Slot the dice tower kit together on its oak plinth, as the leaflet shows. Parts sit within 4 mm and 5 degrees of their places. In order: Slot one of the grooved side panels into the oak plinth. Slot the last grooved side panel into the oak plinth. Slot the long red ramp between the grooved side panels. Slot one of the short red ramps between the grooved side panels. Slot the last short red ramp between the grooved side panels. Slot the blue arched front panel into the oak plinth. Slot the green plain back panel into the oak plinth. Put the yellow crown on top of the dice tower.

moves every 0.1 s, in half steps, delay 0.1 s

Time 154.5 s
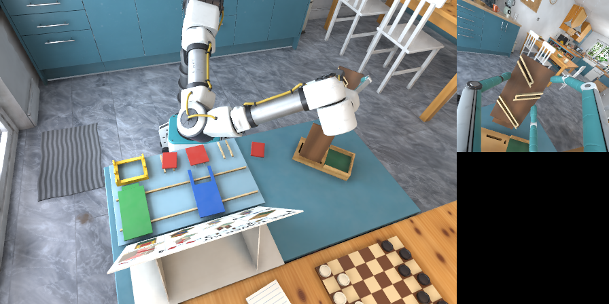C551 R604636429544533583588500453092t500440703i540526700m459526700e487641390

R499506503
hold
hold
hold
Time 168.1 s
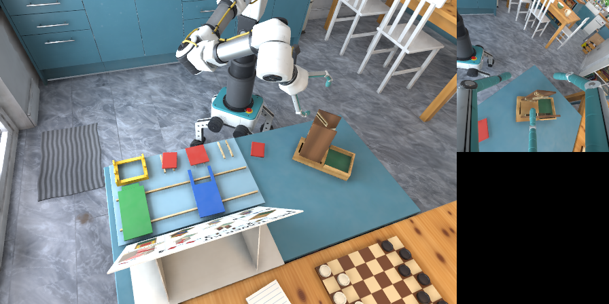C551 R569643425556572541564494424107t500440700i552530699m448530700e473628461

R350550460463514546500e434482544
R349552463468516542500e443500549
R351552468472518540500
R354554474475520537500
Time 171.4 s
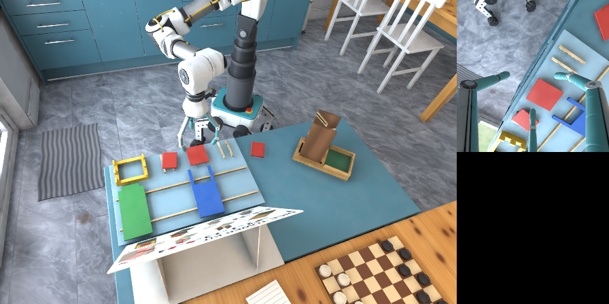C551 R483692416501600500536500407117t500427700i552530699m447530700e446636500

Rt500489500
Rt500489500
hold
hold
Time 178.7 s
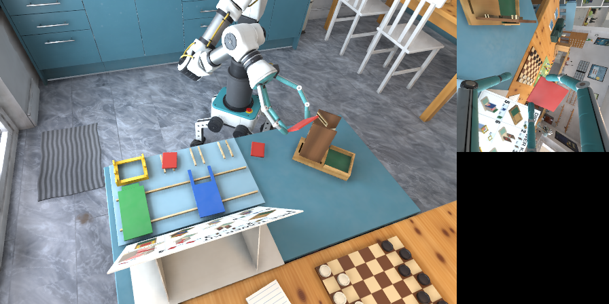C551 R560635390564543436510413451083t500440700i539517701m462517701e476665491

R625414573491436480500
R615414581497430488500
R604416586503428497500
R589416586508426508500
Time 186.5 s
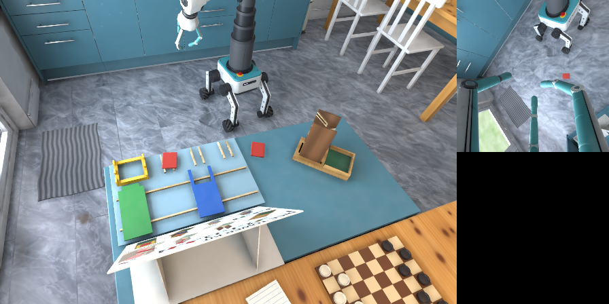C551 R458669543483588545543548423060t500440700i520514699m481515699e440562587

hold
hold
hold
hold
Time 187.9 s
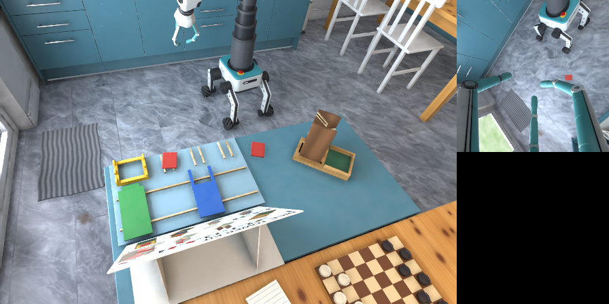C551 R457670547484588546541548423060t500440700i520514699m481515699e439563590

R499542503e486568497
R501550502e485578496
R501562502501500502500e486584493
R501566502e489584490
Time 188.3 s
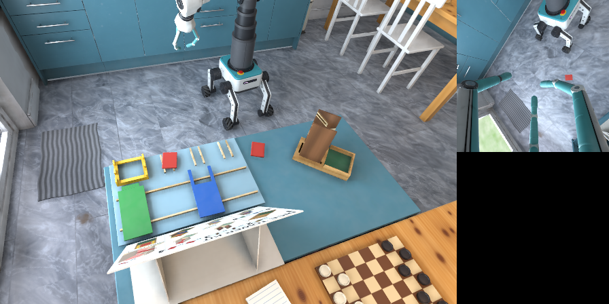C551 R457677547484587546541548423060t500440700i520514699m481515699e436574590

R501562502e492578491
R500562504e491578493
R500558504e489580496
R500562504502500499500e487586495
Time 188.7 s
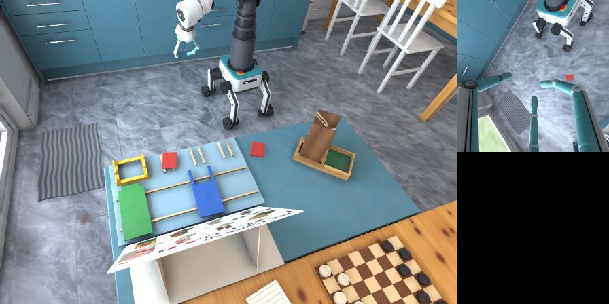C551 R457688547483587546541549423060t500440700i520514699m481515699e434585590

R502556504e489580494
R501548502e491570495
R502546504e493566494
R502546504e493566494
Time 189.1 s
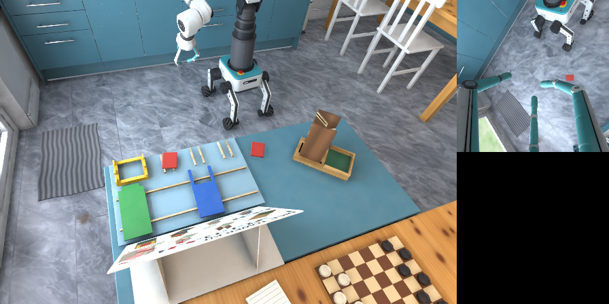C551 R457697547483587547541549423060t500440700i520514699m481515699e432596590

R500548504e495564493
R499548503e496564495
R502552504e498566494
R502556504e501566491
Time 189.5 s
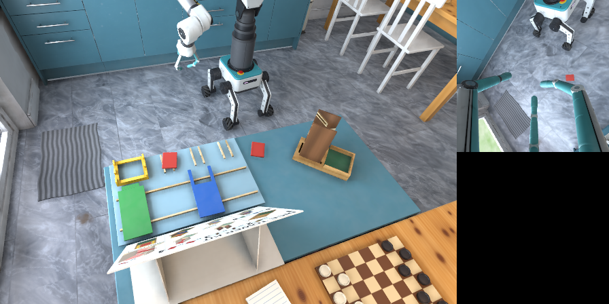C551 R457705547483587547541549423060t500440700i520514699m481515699e431605589

R502560504501500502500e504560489
R502558504e508552488
R502558504e510546487
R500554504e512540486
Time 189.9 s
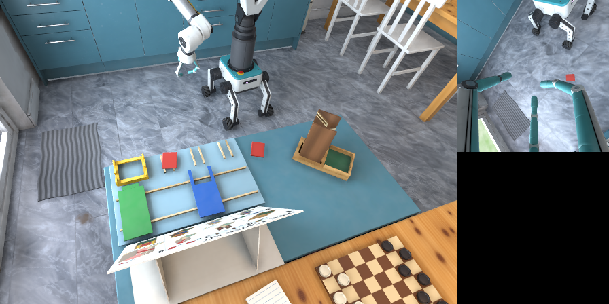C551 R457714547483587547541549423060t500440700i520514699m481515699e432612588

R499550503e512536488
R499548503e514534487
R499550503e516534487
R499554503e516534487
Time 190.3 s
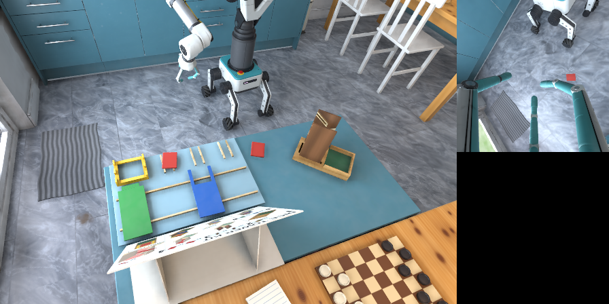C551 R457721547483587547541550423060t500440700i520514699m481515699e434615587

R502552504e518534486
R501552502e518534486
R502552504499500498500e519534488
R499550503e519534489
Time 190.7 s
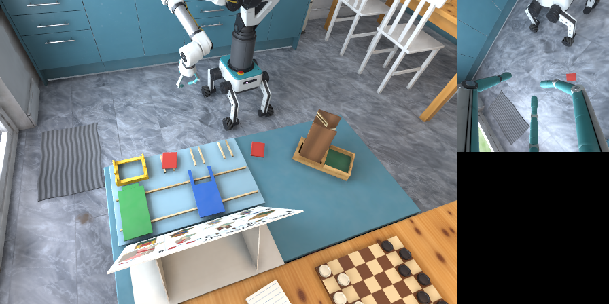C551 R457730547483587547541550423060t500440700i520514699m481515699e437619586

R500544504e520530491
R501534502497500499500e518528492
R501524502e511522495
Re505518496
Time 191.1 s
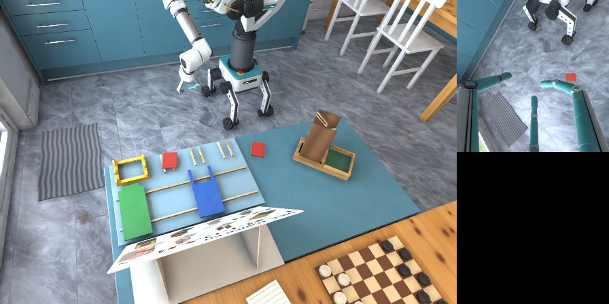C551 R457738547484587546541549423060t500440700i520514699m481515699e441622586

hold
hold
hold
R501498502
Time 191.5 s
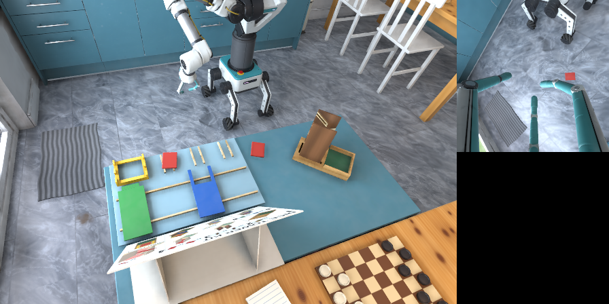C551 R457739547484587546541548423060t500440700i520514699m481515699e441623586

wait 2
R507524506497496497500t500512500i522510501m478509501
R512554508494492496500t500507500i527513501m473512501
R518592512491486493500t500498499i526513499m473513500
R519616514488482492500t500492499i514508499m485508499
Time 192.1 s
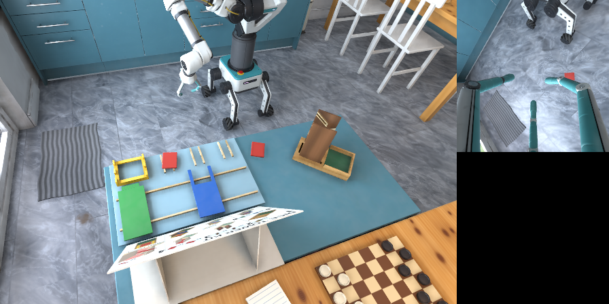C551 R458744547484588544544546423087t500447700i542525700m458525700e440625585

R523632514486480488500t500494500
R527638512484478489500
R528642514484478487500
R529646516484476487500
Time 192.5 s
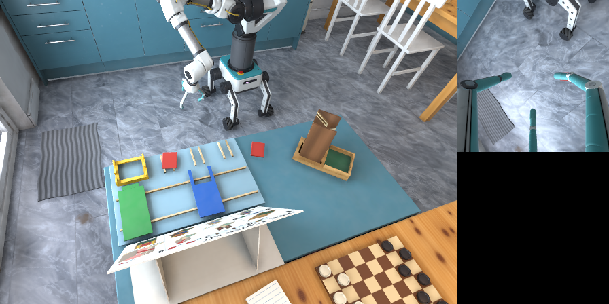C551 R461764548484592536554539425108t500440700i552530699m448530699e438636580

R527646517484476487500
R525644513484476487500
R525646513484478487500
R524648511484478487500
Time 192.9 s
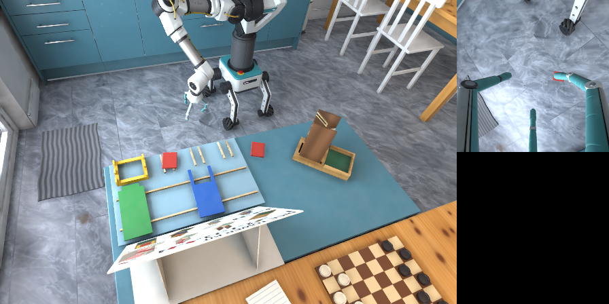C551 R465788549486595527565530430108t500440700i552530699m448530699e435651577

R523652512484478487500
R522652515482476488500
R521648513482476488500
R521646513482476488500
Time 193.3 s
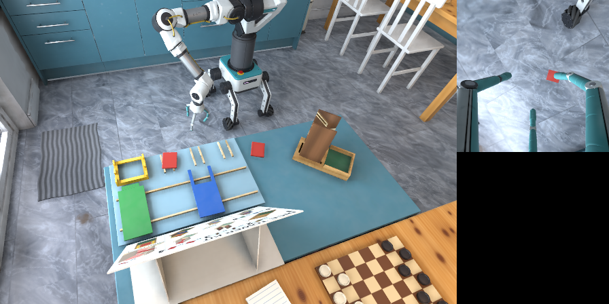C551 R468808550489597520574521436108t500440700i552530699m448530699e433666577

R521646508484478487500
R521648508484478487500
R521648508484478487500
R521644508482478488500
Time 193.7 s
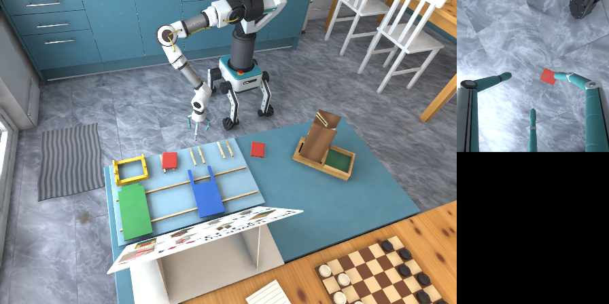C551 R472835550495599509583510445108t500440700i552530699m448530699e433693583

R521638508485480491500e531628541
R519628509488484492500
R516618506491490495500
R509608505
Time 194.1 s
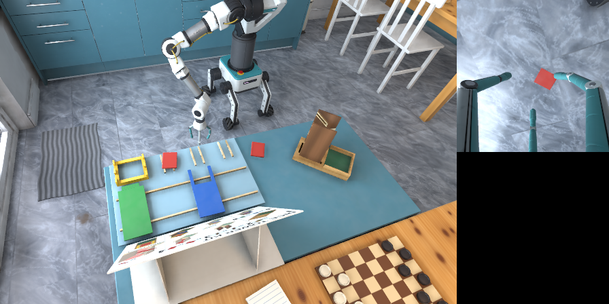C551 R475856551499600502588502453108t500440700i552530699m448530699e438711589

R502600504
R499592503497498499500
R500582504
R503570503
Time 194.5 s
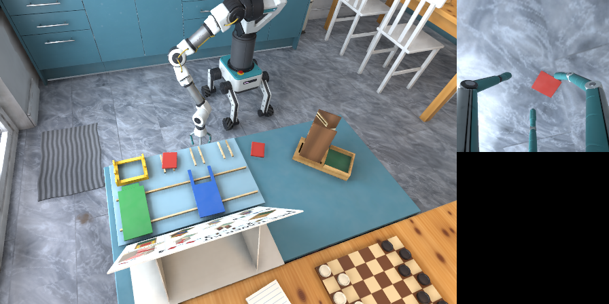C551 R476872551500600501589500455108t500440700i552530699m448530699e445724592

R503548503
R503526501
hold
hold
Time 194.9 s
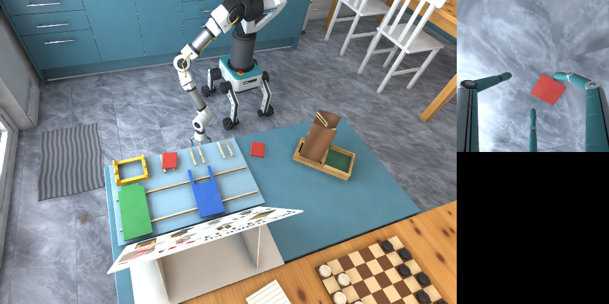C551 R476880551501600501589500455108t500440700i552530699m448530699e449729593

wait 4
R500498500
hold
hold
R500496500
hold
hold
R502510499
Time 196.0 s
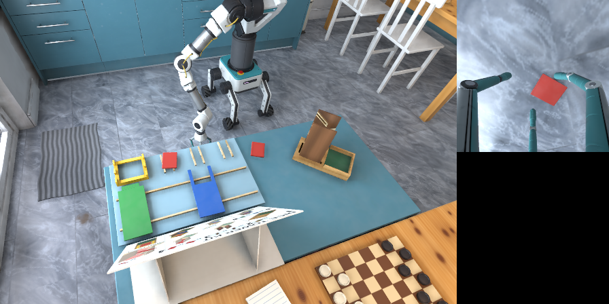C551 R476881551500600501589500455108t500440700i552530699m448530699e450730593

R504524500
R506534499498500501500
R506534498
R503532497
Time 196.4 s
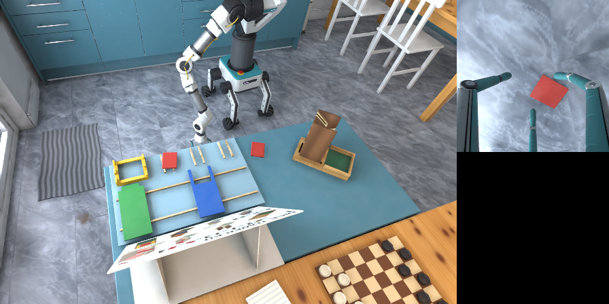C551 R477885551500600500589500455108t500440700i552530699m448530699e453733593

R503528501
R501520502
hold
hold
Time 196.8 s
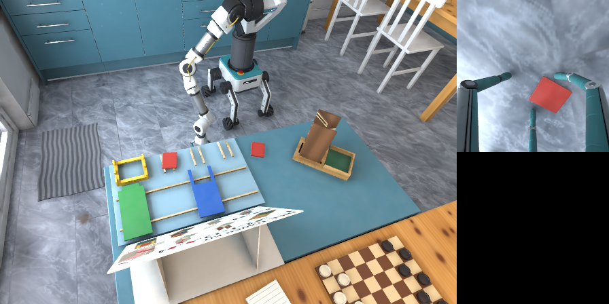C551 R477889551500600500589500455108t500440700i552530699m448530699e456736593

hold
hold
Rm510494501
Ri498499501m519489501
Ri480489500m519489500
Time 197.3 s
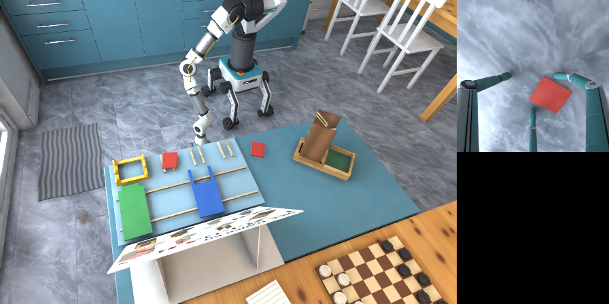C551 R477889551500600500589500455104t500440700i552530699m452528700e457737593

Rm521488498
Rm520488497
Ri489494500m519490497
Rm517494498
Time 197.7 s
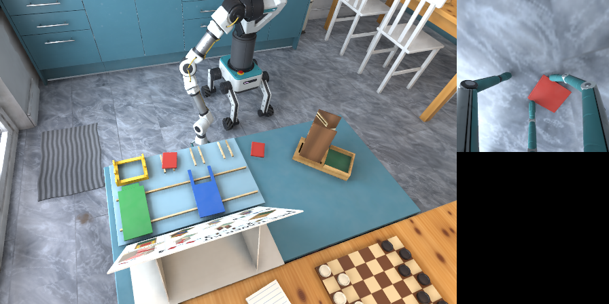C551 R477889550501600500589499455083t500440700i543523700m469515699e456737593

Ri487497500m513498499
Ri485496499m511500499
Rm511501499
Rm511501499
Ri486495499
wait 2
R499494503
R499486503
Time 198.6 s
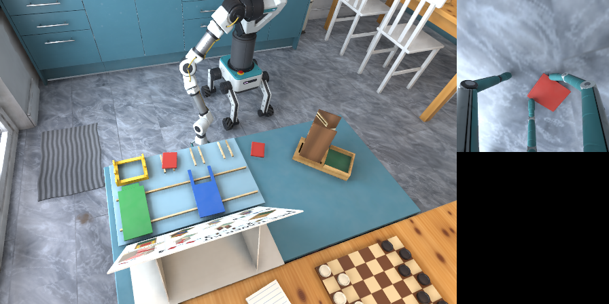C551 R477889550501600499589499455082t500440700i544522700m471513699e456736593

R500474504
R502464504
R501452502
R502446504
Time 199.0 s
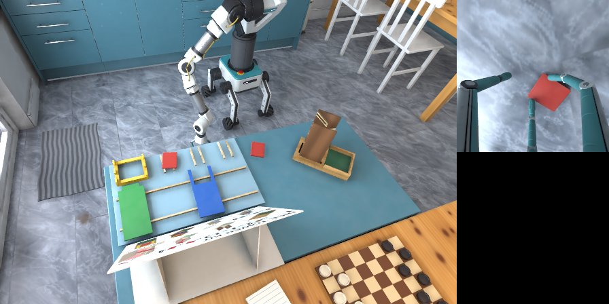C551 R477885551500600500589500455080t500440700i542520700m471514700e453733594

R501444502
R501448502
R501462502
hold
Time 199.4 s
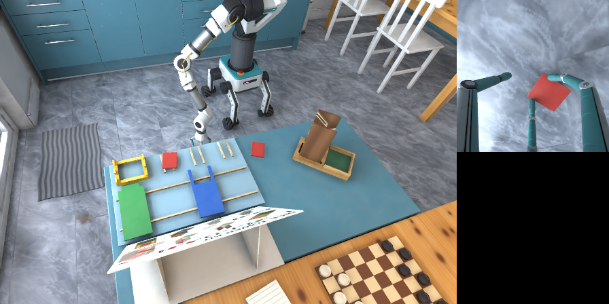C551 R477878551500600500589500455080t500440700i542520700m471514700e448729593

hold
hold
hold
hold
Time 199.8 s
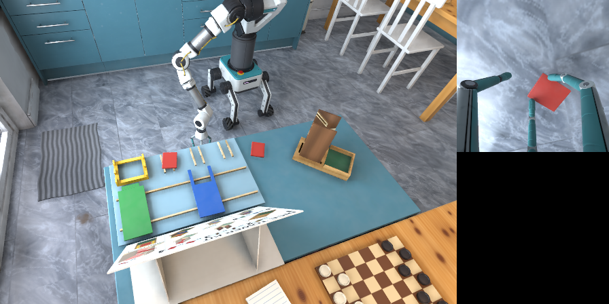C551 R477876551500600500589500455080t500440700i542520700m471514700e447727593

R499474503
R499448503
R499422503
R501408502503500501500
R497396503503504501500e459414470
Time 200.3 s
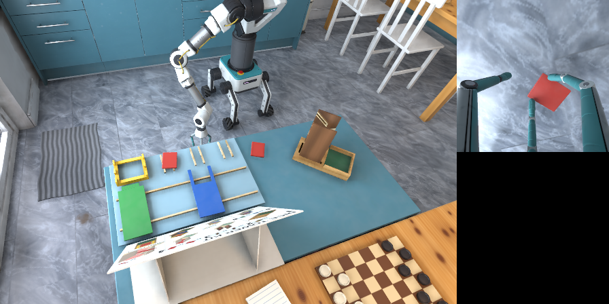C551 R477869551500600500589500455080t500440700i542520700m471514700e442719592

R493386503505506502500e461404465
R486378504507510506500
R481376502509514507500
R478372499512516508500
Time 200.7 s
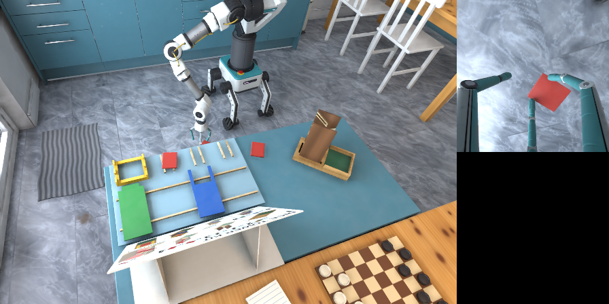C551 R476852551498600502588503452080t500440700i542520700m471515700e435703587

R474368496513518510500
R474364496513518510500
R474362496513520510500
R474360496514520512500
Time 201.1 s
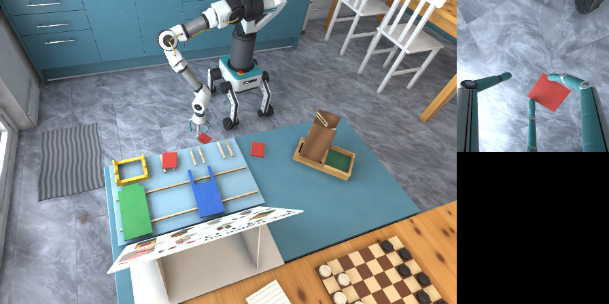C551 R472832551494599508582510444080t500440700i542520700m471515700e432684581

R477362497516520511500
R477362497516518511500
R477362497515518509500
R473360498513518510500
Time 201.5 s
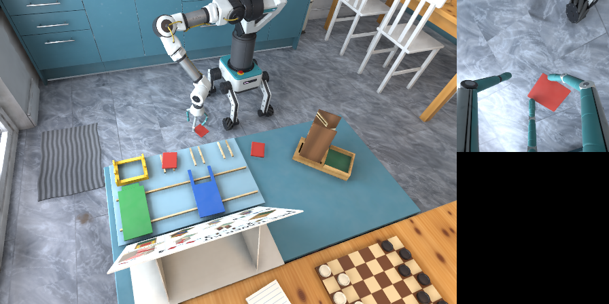C551 R467811551490598516575518437080t500440700i542520700m471515700e433663577

R472358497513518510500
R471360497514520512500
R469362498514520512500e516400517
R468364503513520510500e519408520
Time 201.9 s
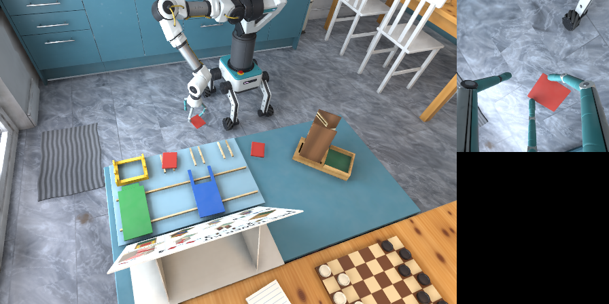C551 R463790550487596524567526431080t500440700i542520700m471515700e437643577

R469366504513518510500e516414528
R469364504515518509500e519418529
R470362502515518509500
R471362497516520511500
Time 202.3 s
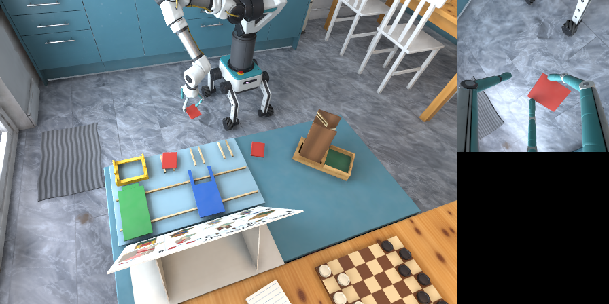C551 R458769551484594531559534427080t500440700i542520700m471515700e440628582

R472362497514520512500
R472366497513520510500
R473372498513518510500
R476388500512516508500
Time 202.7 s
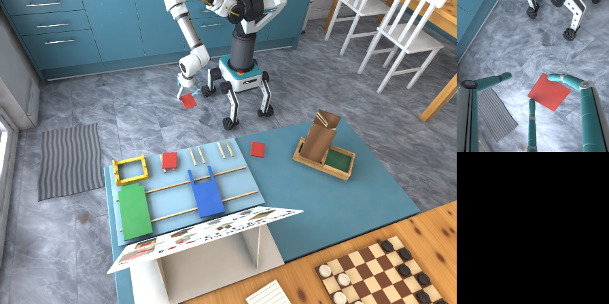C551 R453748551483590539549542424080t500440700i542520700m471515700e443617588

R481410502509512507500
R488440503
R494468502503504503500
R499486503
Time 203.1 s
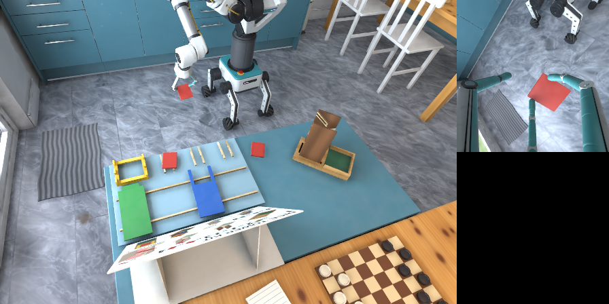C551 R450735551483588544543547423080t500440700i542520700m471515700e445613591

hold
hold
R501496502
R500494500
R499486498e486508493
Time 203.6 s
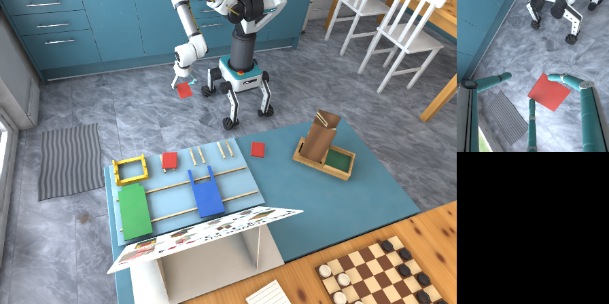C551 R450734551483588545542548423080t500440700i542520700m471515700e445613591

R499476498e478504499
R500462500497500499500e471498504
R499450503e466492508
R501438502e465486511
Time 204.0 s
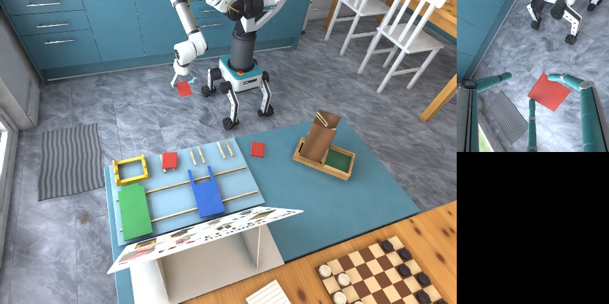C551 R450731551483588545542547423080t500440700i542520700m471515700e443612591

R501428502e466480512
R502424504e468478512
R502430504e469482509
R501434502e470484506
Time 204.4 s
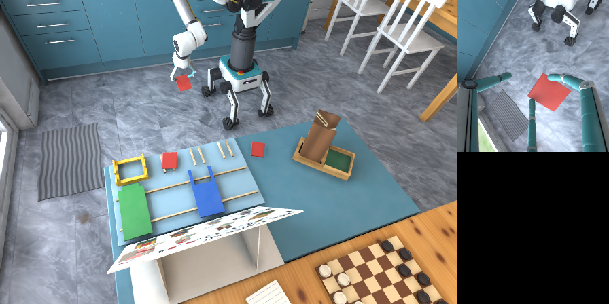C551 R450719551484588544542547422080t500440700i542520700m471515700e437607595

R499440503e469488504
R499440503e471486504
R501438502e472488506
R501442502e474490505
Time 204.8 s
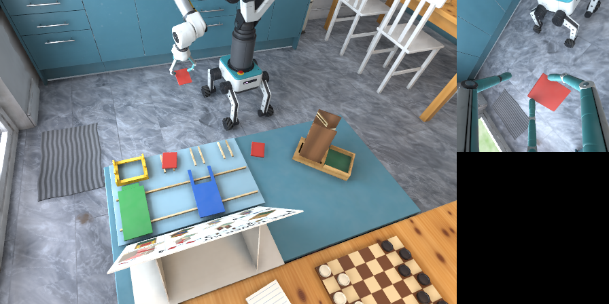C551 R450710551484588544542547422080t500440700i542520700m471515700e433603597

R501444502e476492504
R501446502e476492504
R501444502e476492504
R502440504e476492504
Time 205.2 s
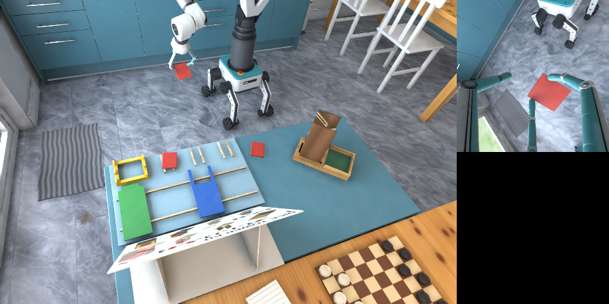C551 R450702551484588544542547422080t500440700i542520700m471515700e430601598

R502436504e476492504
R501434502e476494504
R502436504e477498503
R502440504e479502502
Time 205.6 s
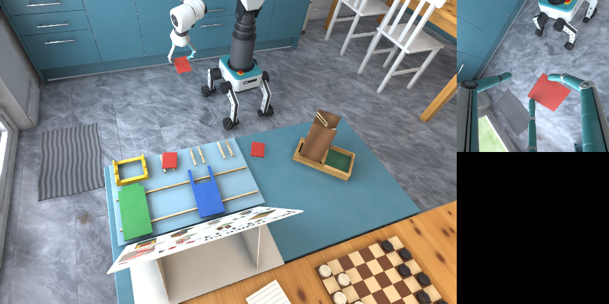C551 R450692551484588544542547422080t500440700i542520700m471515700e426598599

R501440502e480504504
R503444503e481508502
R501440502e483514501
R502438504e484518503
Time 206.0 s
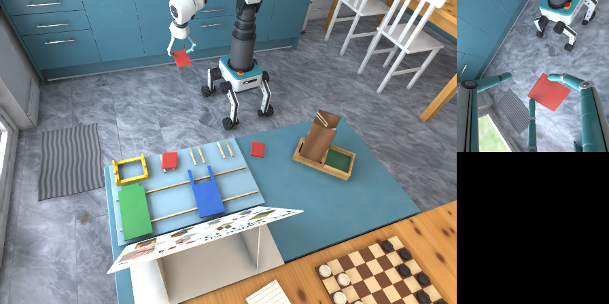C551 R450683551484588544542547422080t500440700i542520700m471515700e423598600

R500442504e485522504
R498442505e485542504
R496444506501500502500e490508502
R498446505e501464497
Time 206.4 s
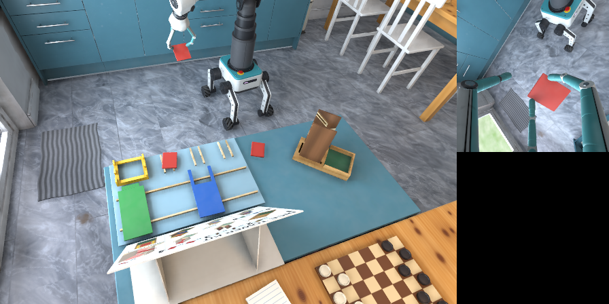C551 R450675551484588544542547422080t500440700i542520700m471515700e421600601

R500450504e510420493
R503452503e514402492
R503456503e518392490
R503462503e518400490
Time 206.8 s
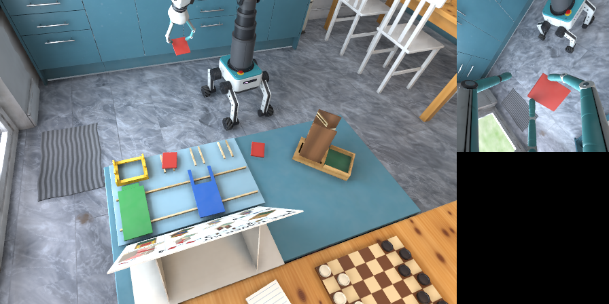C551 R450668551483588545542548423080t500440700i542520700m471515700e423588600

R502472504e516422491
R501482502500500500500e512452493
Re507480495
R501494502
